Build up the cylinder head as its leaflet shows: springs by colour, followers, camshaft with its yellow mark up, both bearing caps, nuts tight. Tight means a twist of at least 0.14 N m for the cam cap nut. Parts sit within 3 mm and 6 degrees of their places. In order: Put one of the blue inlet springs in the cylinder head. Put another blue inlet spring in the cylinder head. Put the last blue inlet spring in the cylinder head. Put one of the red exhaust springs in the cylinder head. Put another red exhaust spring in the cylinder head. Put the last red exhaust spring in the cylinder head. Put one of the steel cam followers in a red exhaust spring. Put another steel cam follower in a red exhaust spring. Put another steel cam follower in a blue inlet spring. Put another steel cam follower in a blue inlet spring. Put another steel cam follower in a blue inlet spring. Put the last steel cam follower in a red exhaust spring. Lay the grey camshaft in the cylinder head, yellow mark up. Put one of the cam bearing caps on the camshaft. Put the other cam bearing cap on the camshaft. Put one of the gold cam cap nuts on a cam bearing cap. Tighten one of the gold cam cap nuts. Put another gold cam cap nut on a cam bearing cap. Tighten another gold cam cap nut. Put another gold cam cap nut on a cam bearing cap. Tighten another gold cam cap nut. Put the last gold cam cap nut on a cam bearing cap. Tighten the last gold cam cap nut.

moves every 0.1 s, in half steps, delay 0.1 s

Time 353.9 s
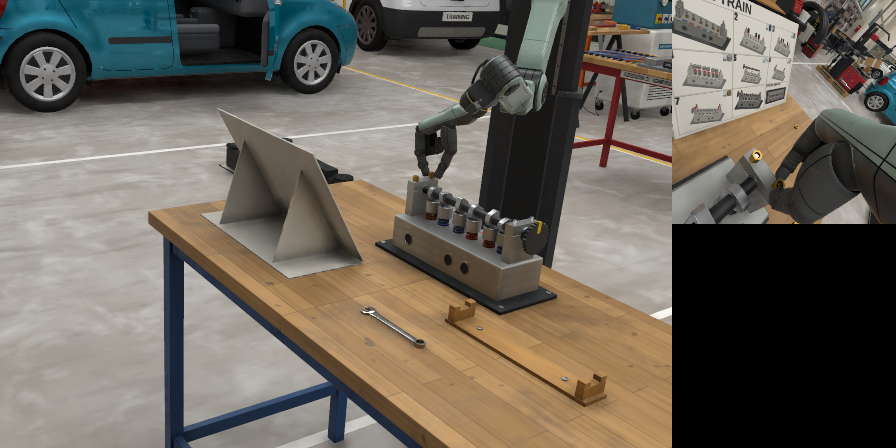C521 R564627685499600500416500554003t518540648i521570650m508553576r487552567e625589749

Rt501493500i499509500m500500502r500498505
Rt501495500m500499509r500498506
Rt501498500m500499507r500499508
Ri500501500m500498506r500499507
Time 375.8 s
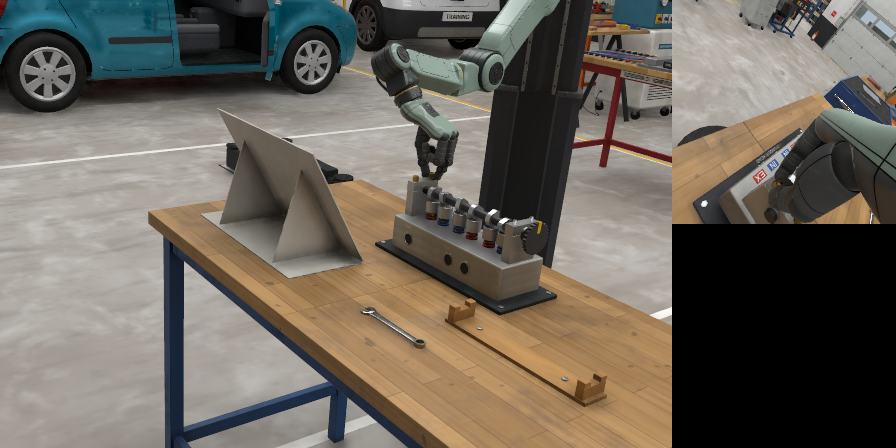C521 R564627684500600500583500444000t519541649i522568651m508553588r487548578e597580756

R499498502500548500500t503523492m500500496r500500497
R499498502500552500500t504523492m500500496r500500497
R497498501500554500500t505523492i504477491m500500496r500500497
R497498501500554500500m500500496r500501497
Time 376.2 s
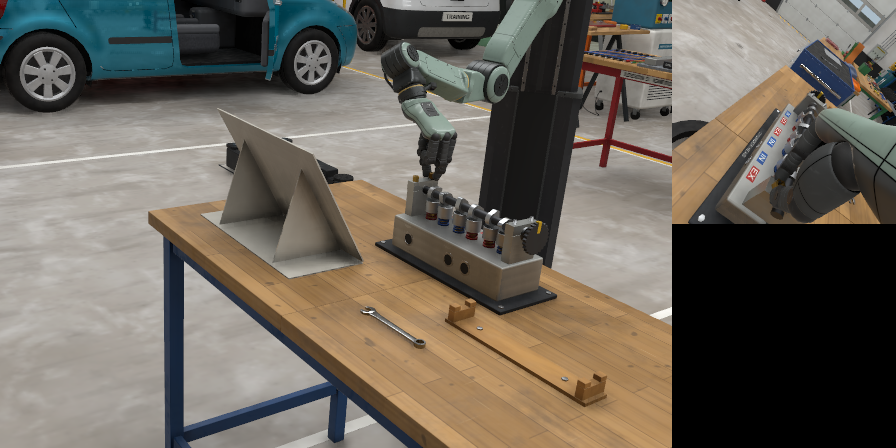C521 R564628684501600500557500418000t518542648i522567650m508553582r487548573e603588763

R497498501500554500500m500500496r500501497
R499498502499554502500
R499498502499554502500m500500497r500501497
R499498502499554502500
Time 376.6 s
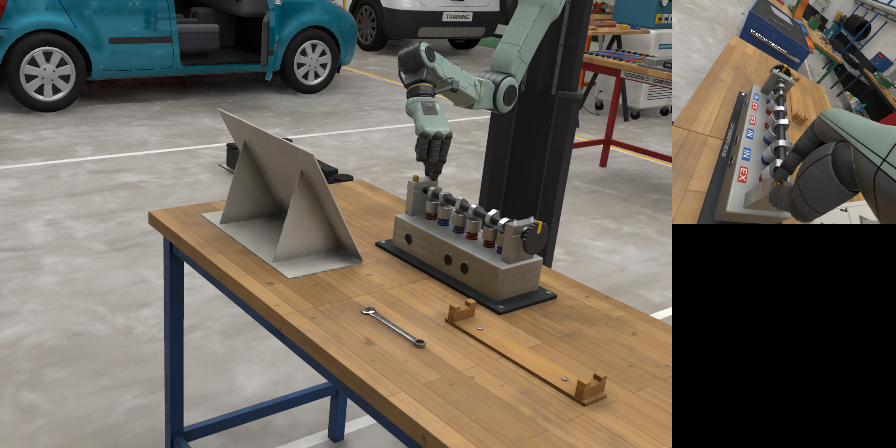C521 R563627684501600500518500402000t519542649i522568651m508553578r487550570e611596769

R499498502499554502500
R499498502500554500500i504477490m500501499r500502499
R499498502500554500500
R502498501500554500500
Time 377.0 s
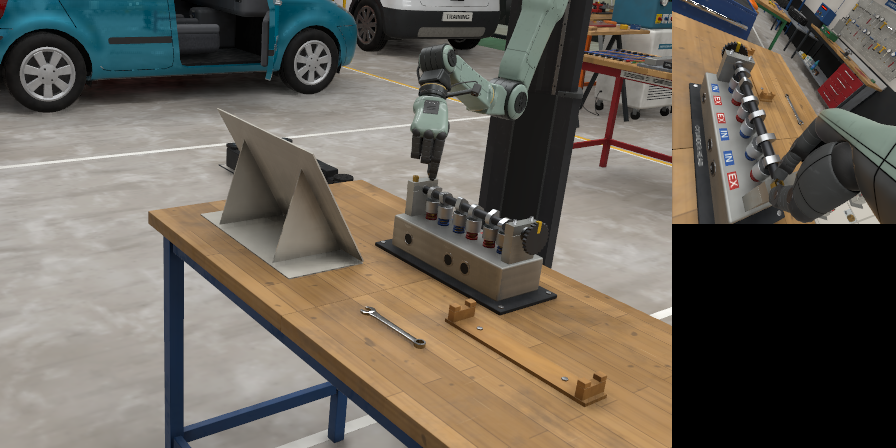C521 R563627685501600499476499403000t519542649i526567651m508554576r487552568e619601774

R504498501502554501500
R504498501502554501500t507523492i498478490
R502498501502554501500
R502498501502554501500t511523492i498478490
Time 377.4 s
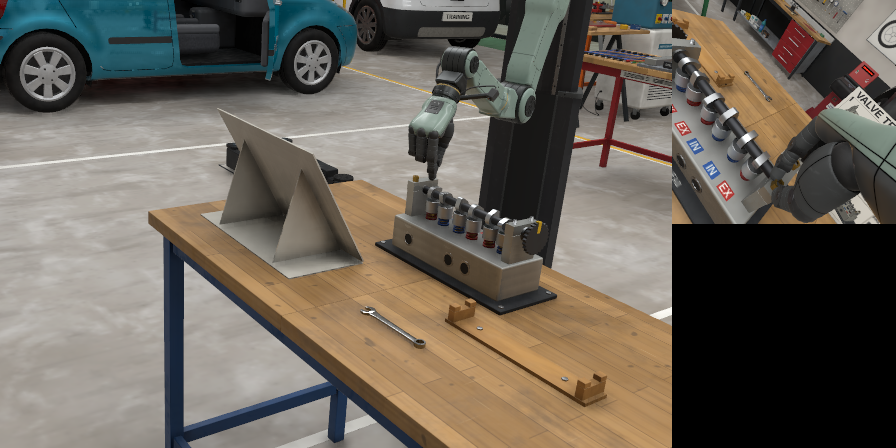C521 R563627685500600499439499421000t516543648i528566650m508554576r487552567e625603775

R503498499502554501500
R502498501502554501500
R502500501502554501500t507524491i504479491
R502500501502554501500
